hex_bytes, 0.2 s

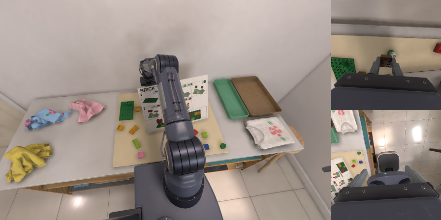R 397 347 13, 0 100 0, 14 0 -99, 110. L -111 754 695, 0 100 0, 100 0 8, 30. Base. Head 82 55. Camera 832, 0 82 57, 100 0 0

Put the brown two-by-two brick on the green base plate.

7FC8017FF80080080000079761E7FC7FE7FA7EAFF7800800800800800
